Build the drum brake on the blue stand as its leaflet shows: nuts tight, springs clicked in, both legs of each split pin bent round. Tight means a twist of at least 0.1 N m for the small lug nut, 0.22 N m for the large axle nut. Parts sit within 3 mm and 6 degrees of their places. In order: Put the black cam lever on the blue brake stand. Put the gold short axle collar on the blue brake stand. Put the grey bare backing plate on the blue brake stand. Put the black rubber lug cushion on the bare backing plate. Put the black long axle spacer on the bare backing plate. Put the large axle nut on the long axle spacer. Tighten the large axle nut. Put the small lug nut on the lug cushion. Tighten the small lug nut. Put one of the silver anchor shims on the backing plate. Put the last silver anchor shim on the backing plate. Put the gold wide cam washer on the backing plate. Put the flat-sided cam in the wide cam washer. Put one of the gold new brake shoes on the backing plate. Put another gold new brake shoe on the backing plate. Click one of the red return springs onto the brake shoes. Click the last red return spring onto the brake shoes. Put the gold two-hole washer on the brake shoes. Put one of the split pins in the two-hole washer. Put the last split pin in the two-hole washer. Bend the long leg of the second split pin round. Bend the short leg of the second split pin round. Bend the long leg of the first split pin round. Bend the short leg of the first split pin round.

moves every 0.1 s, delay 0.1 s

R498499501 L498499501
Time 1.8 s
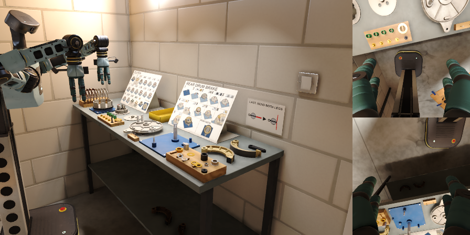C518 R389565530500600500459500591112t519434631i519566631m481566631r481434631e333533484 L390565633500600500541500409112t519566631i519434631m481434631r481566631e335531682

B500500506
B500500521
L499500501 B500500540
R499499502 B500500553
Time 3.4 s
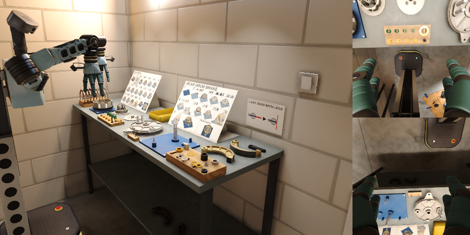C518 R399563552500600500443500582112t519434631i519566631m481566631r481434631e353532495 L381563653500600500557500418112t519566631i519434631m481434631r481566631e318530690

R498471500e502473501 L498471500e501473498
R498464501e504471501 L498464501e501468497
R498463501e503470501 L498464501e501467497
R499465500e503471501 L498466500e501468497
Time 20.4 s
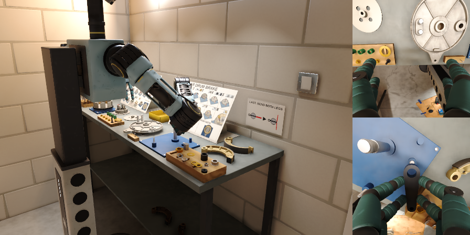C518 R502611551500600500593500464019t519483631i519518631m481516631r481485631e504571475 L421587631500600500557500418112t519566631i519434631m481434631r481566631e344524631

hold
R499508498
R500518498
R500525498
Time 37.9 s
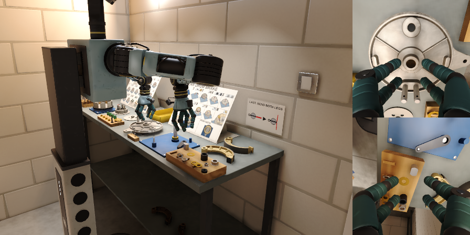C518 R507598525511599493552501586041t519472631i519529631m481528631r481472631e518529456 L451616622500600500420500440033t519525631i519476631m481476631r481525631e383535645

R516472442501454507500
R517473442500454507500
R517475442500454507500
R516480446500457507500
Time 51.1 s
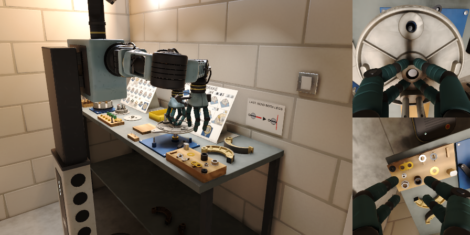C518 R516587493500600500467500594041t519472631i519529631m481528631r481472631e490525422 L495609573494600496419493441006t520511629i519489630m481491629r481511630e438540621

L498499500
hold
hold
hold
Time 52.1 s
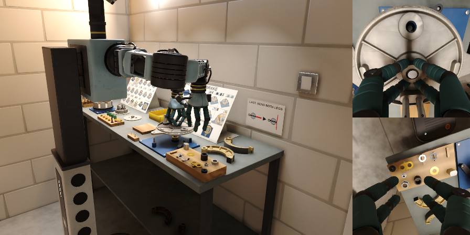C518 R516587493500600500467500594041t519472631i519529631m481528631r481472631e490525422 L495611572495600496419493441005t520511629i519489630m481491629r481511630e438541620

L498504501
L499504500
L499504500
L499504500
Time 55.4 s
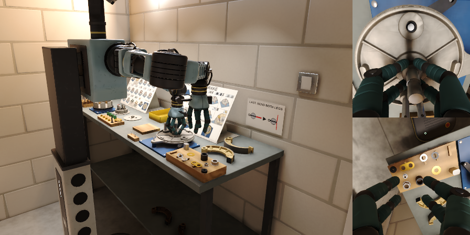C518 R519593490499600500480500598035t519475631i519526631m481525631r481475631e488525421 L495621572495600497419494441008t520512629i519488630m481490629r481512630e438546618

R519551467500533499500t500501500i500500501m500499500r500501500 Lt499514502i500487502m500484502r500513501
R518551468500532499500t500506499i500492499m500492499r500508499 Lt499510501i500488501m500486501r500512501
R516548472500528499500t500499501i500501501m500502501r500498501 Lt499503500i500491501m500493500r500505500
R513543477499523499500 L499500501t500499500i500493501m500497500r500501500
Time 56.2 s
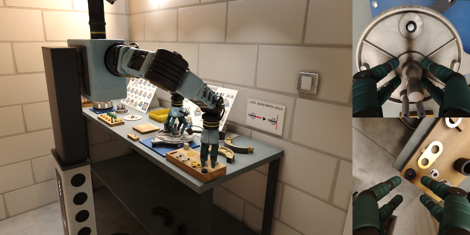C518 R527617476499600500527500596031t519476631i519523631m481523631r481477631e488525421 L495620573494600497419494441036t519524631i519472631m481475631r481524631e438544619

L495451503
L490447507
R499499500 L479450515
L468457524500500500500
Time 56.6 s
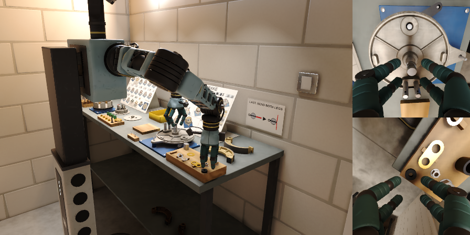C518 R527617476500600500528500596031t519476631i519524631m481523631r481476631e489525421 L494605574495600497419494441032t519524631i519476631m481476631r481523631e436537624

L458466533
L451473538500500500500
L446480541501500500500
L444485542501500500500
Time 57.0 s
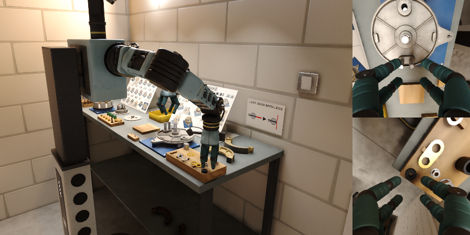C518 R527617476500600500528500596031t519476631i519524631m481523631r481476631e488525421 L481594584496600497419495441032t519524631i519476631m481476631r481523631e422532636

L443488543501500500500
L442490543
L441490544501500500500
L441491544
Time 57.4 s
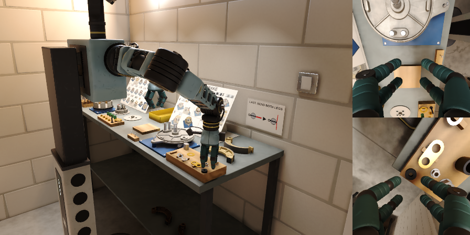C518 R527617476500600500528500596031t519476631i519524631m481523631r481476631e488525421 L462590599498600498419497441032t519524631i519476631m481476631r481523631e401530645

L441491544501500500500
L441491544
L442491543501500500500
L443492542
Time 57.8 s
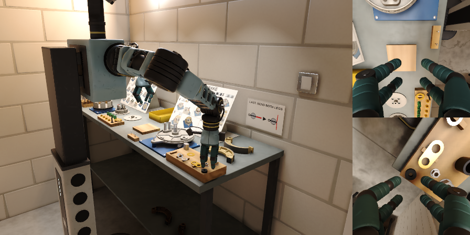C518 R527617476500600500528500596031t519476631i519524631m481523631r481476631e489525421 L446587611499600499419498441032t519524631i519476631m481476631r481523631e374527645

L445493541501500500500
L447496539
L453501535501500500500
L460505529
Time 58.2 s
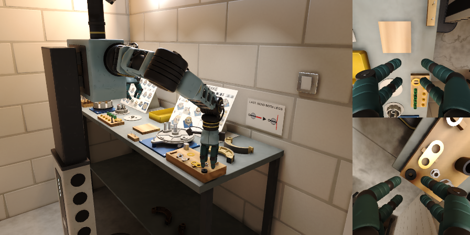C518 R527617476500600500528500596031t519476631i519524631m481523631r481476631e489525421 L427585625500600499419500441032t519524631i519476631m481476631r481523631e352525637

L473506520
hold
hold
hold
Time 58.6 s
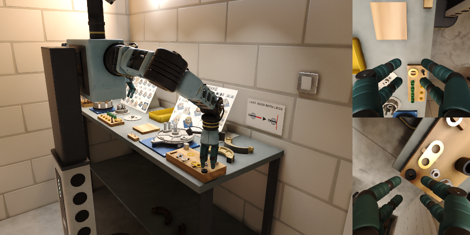C518 R527617476500600500528500596031t519476631i519524631m481523631r481476631e489525421 L421587631500600500419500441032t519524631i519476631m481476631r481523631e345524632

hold
hold
Rt500498501i500503501m500503501r500497501
Rt500488503i500513503m500513503r500487503
Rt500476503i500527503m500527503r500473503
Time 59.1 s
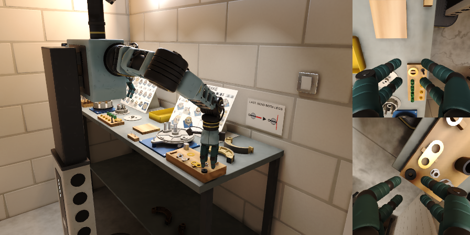C518 R527617476500600500528500596038t519472633i519527632m481527632r481473632e489525421 L421587631499600500419500441032t519524631i519476631m481476631r481523631e345524632

Rt500467500i500536500m500536500r500465500
Rt500470497i500531497m500531497r500469497
hold
hold
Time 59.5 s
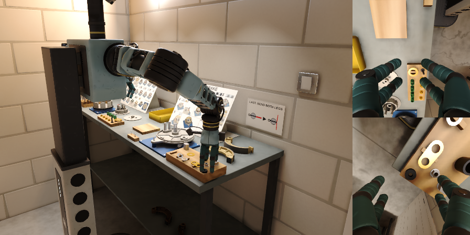C518 R527617476500600500528500596105t519439633i519560633m481560633r481440633e489525421 L421587631499600500419500441032t519524631i519476631m481476631r481523631e345524632

hold
hold
Rt500511500i500488500m500488500r500511500
Ri500488500m500488500
Rt500510500i500489500m500489500r500511500
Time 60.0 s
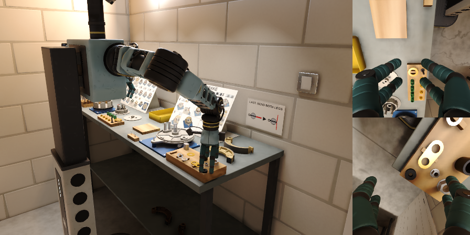C518 R527617476500600500528500596098t519443632i519557632m481557632r481442632e489525421 L421587631499600500419500441032t519524631i519476631m481476631r481523631e345524632

Rt500510499i500490499m500490499r500510499
Rt500510500i500489499m500489499r500510500
Rt500511495i500489494m500489494r500510496
Rt500512487i500487487m500487487r500511489
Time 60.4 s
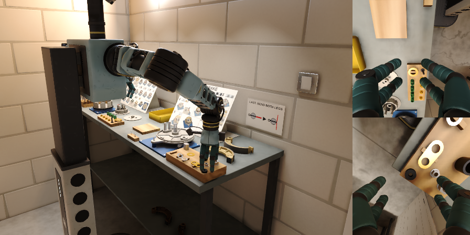C518 R527617476500600500528500596073t519455630i519545630m481545630r481454631e489525421 L421587631499600500419500441032t519524631i519476631m481476631r481523631e345524632

Rt500516482i500484482m500484482r500515484
Rt500513485i500486485m500486485r500515484
Rt500510490i500490489m500490489r500512488
Rt500509495i500491494m500491494r500509492
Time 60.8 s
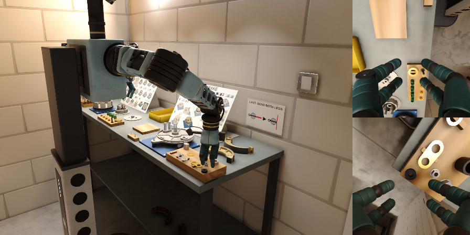C518 R527617476500600500528500596039t519473612i519528613m481528613r481471614e489525421 L421587631499600500419500441032t519524631i519476631m481476631r481523631e345524632

Rt500507497i500492496m500492496r500508495
Rt500502499i500498498m500498498r500507497
Rt500502499i500497499m500497499r500502498
Rr500501498
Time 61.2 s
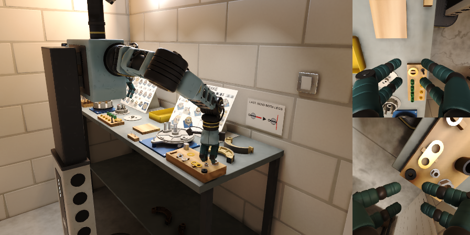C518 R527617476500600500528500596028t519478609i519522609m481522609r481479609e489525421 L421587631499600500419500441032t519524631i519476631m481476631r481523631e345524632

Rt500503498i500495498m500495498r500503498
R499503499t500501500i500499500m500499500r500502500
R500509499r500501501
R500516498
R500519499
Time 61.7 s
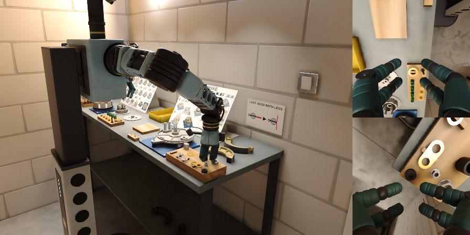C518 R527618476500600500528500596023t519480609i519520609m481520609r481480609e490525422 L421587631499600500419500441032t519524631i519476631m481476631r481523631e345524632

R500521499
R499521499
R499518499
hold
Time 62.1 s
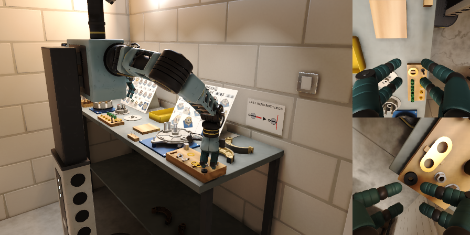C518 R527625476500600500528501596024t519480609i519520609m481520609r481480609e493527424 L421587631499600500419500441032t519524631i519476631m481476631r481523631e345524632

hold
hold
hold
R499500500
R499502500
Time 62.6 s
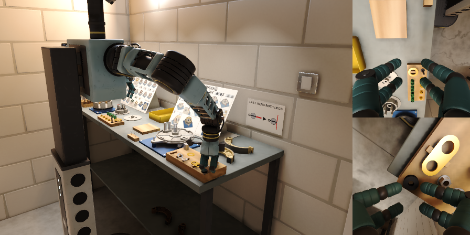C518 R527627476500600500528500596024t519480609i519520609m481520609r481480609e493527424 L421587631499600500419500441032t519524631i519476631m481476631r481523631e345524632

R499504500
R499506499
R499507499
R499507499
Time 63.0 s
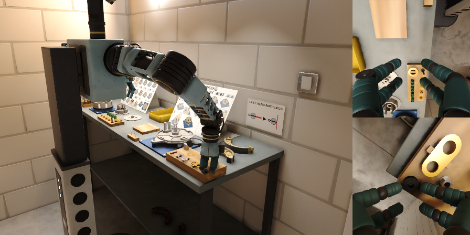C518 R527629476500600500528500596024t519480609i519520609m481520609r481480609e494527425 L421587631499600500419500441032t519524631i519476631m481476631r481523631e345524632

R499507500
hold
R499499499
R499499499m500501501
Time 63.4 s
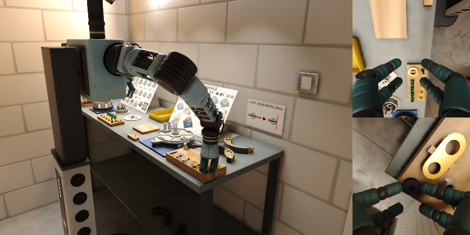C518 R527630476500600500528500596023t519480608i519520608m481520608r481480609e495528425 L421587631500600500419500441032t519524631i519476631m481476631r481523631e345524632

Ri500501501
Rm500501501
Ri500501501
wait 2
R499499500
R499498500
hold
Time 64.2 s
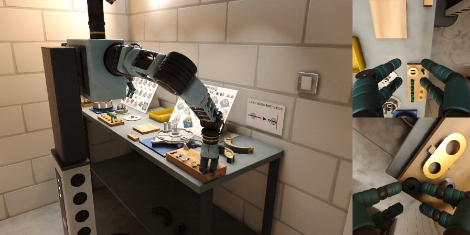C518 R527630476500600500528500596024t519480609i519520609m481520609r481480609e495528425 L421587631499600500419500441032t519524631i519476631m481476631r481523631e345524632

hold
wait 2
Rt500505500i500495500m500495500r500505500
hold
Rt500505500i500495500m500495500r500505500
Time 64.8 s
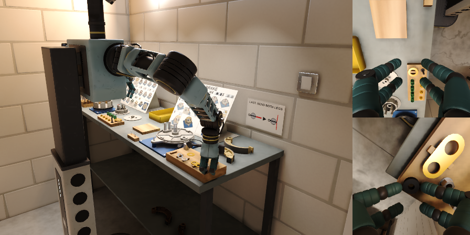C518 R527629476500600500528500596020t519482609i519519610m481518609r481482609e495527425 L421587631499600500419500441032t519524631i519476631m481476631r481523631e345524632

Rt500499500i500500499m500495500r500505500
Rm500495500r500505500
Rm500495500r500505500
Rm500495500r500505500
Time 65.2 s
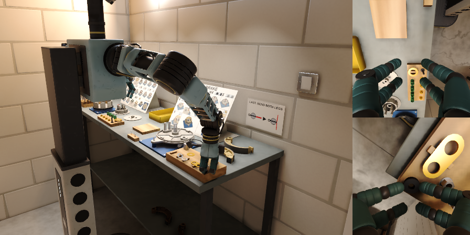C518 R527629476500600500528500596020t519482609i519519609m481512609r481489609e495527425 L421587631499600500419500441032t519524631i519476631m481476631r481523631e345524632

Rm500495500r500505500
Rm500495500r500505500
Rm500499500r500501500
Rt500503499i500496498m500498498r500502498
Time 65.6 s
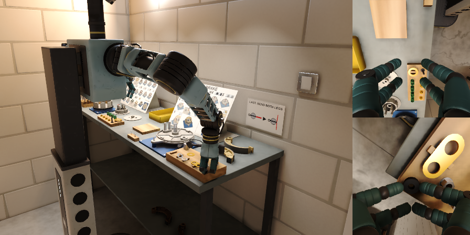C518 R527629476500600500528500596020t519482609i519519609m481507610r481493609e495527425 L421587631499600500419500441032t519524631i519476631m481476631r481523631e345524632

Rt500505497i500493496m500495495r500504496
Rt500506496i500491495m500493494r500506494
Rt500504497i500493496m500495496r500505496
Rt500502500i500497499m500498499r500502499
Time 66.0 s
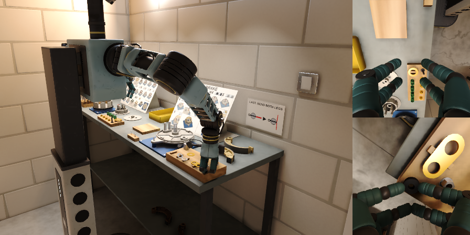C518 R527629476500600500528500596015t519485607i519516608m481506607r481494607e495527425 L421587631499600500419500441032t519524631i519476631m481476631r481523631e345524632

hold
Ri500497499m500497499r500503499
Rt500502500
hold
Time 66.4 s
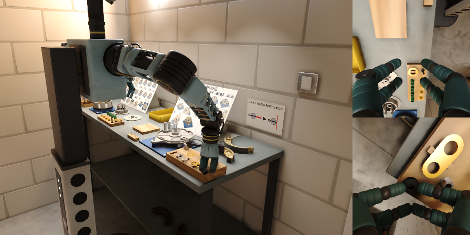C518 R527629476500600500528500596014t519485608i519516608m481506608r481494608e494527425 L421587631499600500419500441032t519524631i519476631m481476631r481523631e345524632

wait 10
R500488500
R499476500
R496465504500501499500t500503499i500495498m500496497r500504498
R492463509500502500500t500504498m500495497r500505497
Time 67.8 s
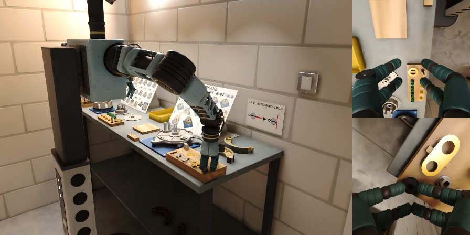C518 R527625476500600500528500596014t519485609i519515608m481506608r481494608e492526423 L421587631499600500419499441032t519524631i519476631m481476631r481523631e345524632

R483469520500504500500i500495497m500494496r500506496
R475478532500505500500t500505497i500494498r500506496
R468487542500507500500t500505496i500494497m500493495r500507495
R464492548500508500500t500506496
